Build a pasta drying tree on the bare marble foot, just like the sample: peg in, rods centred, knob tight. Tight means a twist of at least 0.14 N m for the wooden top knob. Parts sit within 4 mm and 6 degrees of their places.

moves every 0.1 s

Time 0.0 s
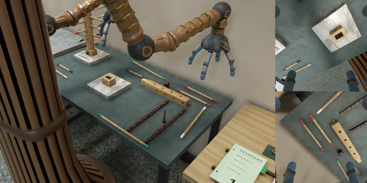C536 R593662531500600500416500554195t500390679i609500679m500609679r391500679e503613483 L468656612500600500584500446195t500610679i610500679m500390679r390500679e385618556

R498499500 L498499500
Rt500506500i494500500m500494500r506500500
R497499500t500512500i489500500m500489500r511500500
R496501501500501500500i489500500m500489500r511500500
R495502503500503500500t500509500i489500500m500489500r511500500
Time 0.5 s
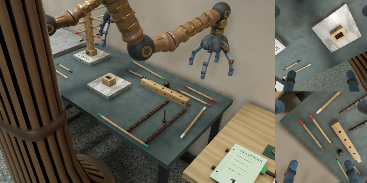C536 R593662531500600500416500555179t500401679i599500679m500599679r401500679e502613483 L468656612500600500584500446195t500610679i610500679m500390679r390500679e385618556

R494503503500503500500t500506500i489500500m500489500r511500500
R492505504500504499500t500505500i489500500m500489500r511500500
R490506505500505499500t500505500i489500500m500489500r511500500
R488507507500505500500t500507500i489500500m500489500r511500500
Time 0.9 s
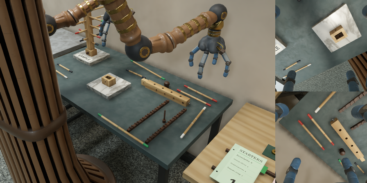C536 R590665533500600500420500560159t500408679i587500679m500587679r413500679e500614483 L468656612500600500584500446195t500610679i610500679m500390679r390500679e385618556

R487510509500506500500t500508500i489500500m500489500r511500500
R485513509500508500500t500508500i489500500m500489500r511500500
R483513509500508500500t500508500i489500500m500489500r511500500 L499500499
R482513510501508500500t500509500i489500500m500489500r511500500
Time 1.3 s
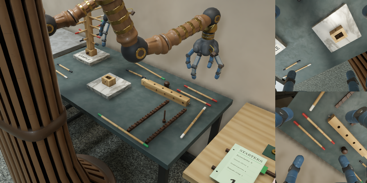C536 R584671537500600499427500568137t500418679i574500679m500574679r426500679e495616484 L468656612500600500584500446195t500610679i610500679m500390679r390500679e385618556

R482513511501509500500t500509500i488500500m500488500r512500500
R482513511500509500500t500509500i488500500m500488500r512500500
R482512511500509500500t500509500i488500500m500488500r512500500
R482513511500508500500t500511500i487500500m500487500r513500500
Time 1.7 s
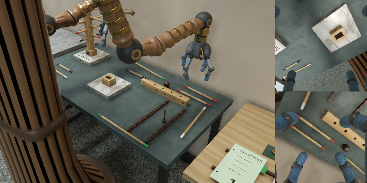C536 R577677542500600500437500578112t500429679i560500679m500560679r440500679e491618484 L468656612500600500584500446195t500610679i610500679m500390679r390500679e385618556

R482514511500508500500t500512500i494500500m500494500r506500500
R483514512500509500500t500512500i494500500m500494500r506500500
R484513512500509499500t500513500
R483513511500509499500t500504499i491500498m500491498r509500498
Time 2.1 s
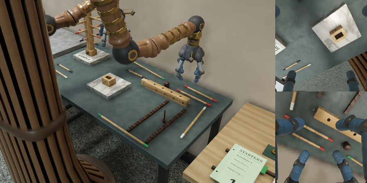C536 R570683548500600499448501586089t500444679i552500679m500552679r448500679e487619485 L468656612500600500584500446195t500610679i610500679m500390679r390500679e385618556

R482513511501508500500t500513496i478500493m500478493r522500493
R481513511501508500500t500502499i499500499m500499499r501500499
R481512512500509500500t500502501i506500502m500506502r494500502
R482512512500509500500
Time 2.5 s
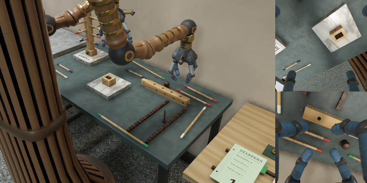C536 R562690553500600499460500592075t500450678i544500677m500544677r456500677e483620485 L468656612500600500584500446195t500610679i610500679m500390679r390500679e385618556

R482513512501509500500
R482514511501509500500i502500500m500502500r498500500
R482514511500508500500
R482513512500508500500
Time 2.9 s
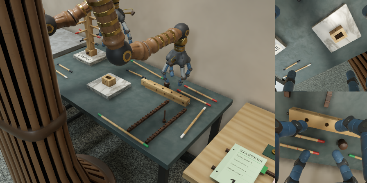C536 R555696558500600500473500596081t500449679i550500679m500550679r450500679e480620485 L468656612500600500584500446195t500610679i610500679m500390679r390500679e385618556

R482512512500509500500
R483511511501508499500
R485510509501507499500
R485509508500507500500
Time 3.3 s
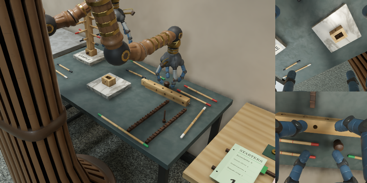C536 R548702563500600500485500599082t500449679i550500679m500550679r450500679e478620486 L468656612500600500584500446195t500610679i610500679m500390679r390500679e385618556

R487508507500506500500
R489507506501504500500
R491506504501503500500
R493504504500503500500
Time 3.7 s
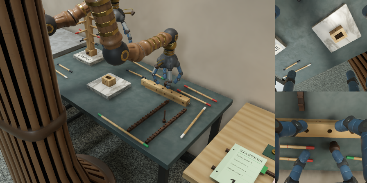C536 R544705566500600500493500600082t500449679i550500679m500550679r449500679e477621486 L468656612500600500584500446195t500610679i610500679m500390679r390500679e385618556

R495502503500503500500
R497501502
hold
hold
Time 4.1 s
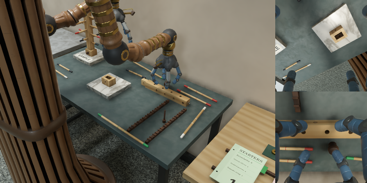C536 R543706567500600500495500600082t500449679i550500679m500550679r449500679e477621487 L468656612500600500584500446195t500610679i610500679m500390679r390500679e385618556

hold
hold
hold
R498498499
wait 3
R498500500
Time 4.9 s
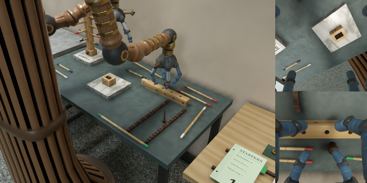C536 R543706567500600500495500600082t500449679i550500679m500550679r449500679e477621487 L468656612500600500584500446195t500610679i610500679m500390679r390500679e385618556

R498502501
R496503503
R494504504
R492505506
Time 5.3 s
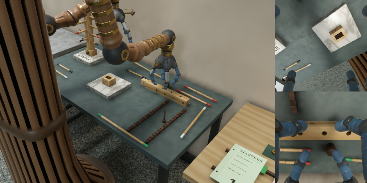C536 R541708568500600500495500600082t500449679i550500679m500550679r449500679e477620487 L468656612500600500584500446195t500610679i610500679m500390679r390500679e385618556

R491506507
R491506507
R492507507
R493508506
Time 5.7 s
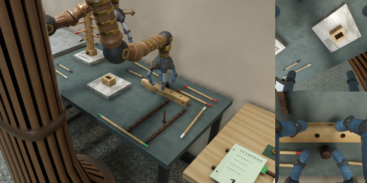C536 R538712572500600500495500600082t500449679i550500679m500550679r449500679e477620489 L468656612500600500584500446195t500610679i610500679m500390679r390500679e385618556

R494509504
R496510502
R498512501
R498513500
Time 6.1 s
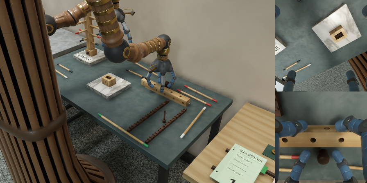C536 R536717573500600500495500600082t500449679i550500679m500550679r449500679e478620490 L468656612500600500584500446195t500610679i610500679m500390679r390500679e385618556

R499513499
R499511499
R500509499
R500506499
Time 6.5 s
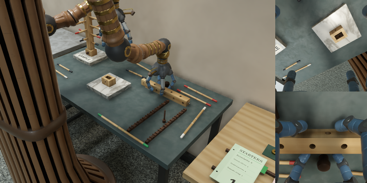C536 R537722573500600500495500600082t500449679i550500679m500550679r449500679e479619491 L468656612500600500584500446195t500610679i610500679m500390679r390500679e385618556

R500503499
R499501500
hold
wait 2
Rt500506500i495500500m500495500r505500500
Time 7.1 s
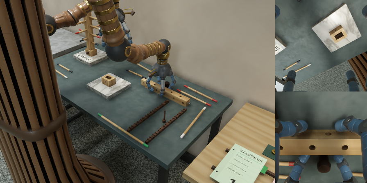C536 R537723573500600500495500600082t500449679i550500679m500550679r449500679e480619492 L468656612500600500584500446195t500610679i610500679m500390679r390500679e385618556

hold
Rt500506500m500495500
Rt500506500i495500500m500495500r505500500
Rt500506500i495500500m500495500r505500500
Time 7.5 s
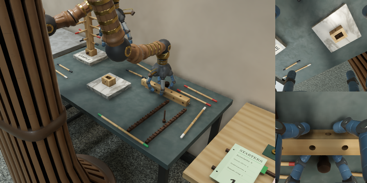C536 R537723573500600500495500600069t500456679i545500679m500545679r455500679e480619492 L468656612500600500584500446195t500610679i610500679m500390679r390500679e385618556

Rt500506500i495500500m500495500r505500500
Rt500506500i495500500m500495500r505500500
Rt500503500i495500500m500500499r500499500
Rt500500499i495500500m500501500r499500500
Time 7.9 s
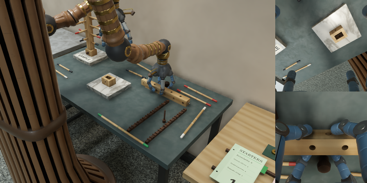C536 R537723573500600500495500600060t500462680i540500679m500542679r458500679e480619492 L468656612500600500584500446195t500610679i610500679m500390679r390500679e385618556

Ri495500500
Rt500513495i486500494m501483494r517500494
Rt500524490i472501486m501467486r533499485
Rt500531484i461501476m501456475r544499475
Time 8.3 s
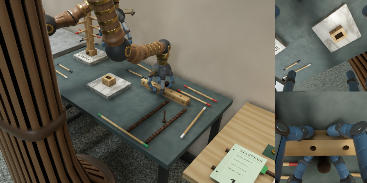C536 R537723573500600500496500600046t500468677i530496676m495534676r464507677e480619492 L468656612500600500584500446195t500610679i610500679m500390679r390500679e385618556

Rt500528485i466504479m504461478r540495477
Ri471509482m507467481r536487480
Ri473514484m508469482r530481483
Ri473516483r530479483
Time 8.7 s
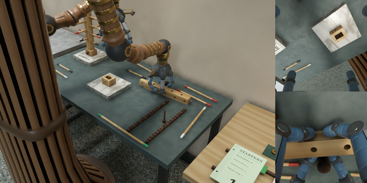C536 R537723573500600500495500600043t500469676i527492675m495531676r469512675e480619492 L468656612500600500584500446195t500610679i610500679m500390679r390500679e385618556

Ri473517483m508469482r530477483
Ri473518483m509469482r530476482
Ri473519482r531474481
R499498499i473521482m510469481r531473481 Lt500497500i497500500m500503500r503500500
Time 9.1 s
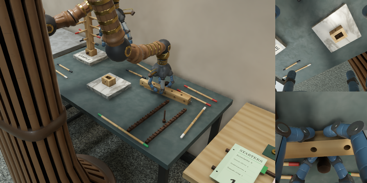C536 R537723573500600500495500600043t500469677i527492675m494531676r469511675e480619492 L468656612500600500584500446195t500610679i610500679m500390679r390500679e385618556

R499497499i473522482m511469481r531471481 L498499499500501499500t500492500i491500500m500509500r509500500
R499495499i472523482r531470481 L497500499501502499500t500488500i488500500m500512500r512500500
R499491499 L495500498501503499500t500489500i489500500m500511500r511500500
R499487499t499525486i472525481m513469481r531469479 L494501497501505498500t500492500i489500500m500511500r511500500
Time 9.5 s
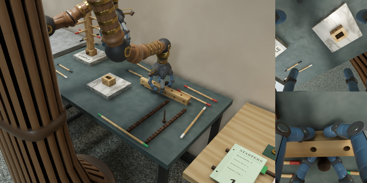C536 R537721573500600500495500600043t500469677i527493675m493532676r468510676e479619491 L467656612501600501582500443173t500597679i597500679m500403679r403500679e384618555

R499483500 L492501495502507496500t500495500i489500500m500511500r511500500
R498479500t499525486i473527481m515469481r532470479 L489502494502509496500t500495500i489500500m500511500r511500500
R499478500500501500500 L487502494503511495500t500494500i489500500m500511500r511500500
R499479500500502501500t499525486m516468480 L486503493503512495500t500493500i489500500m500511500r511500500
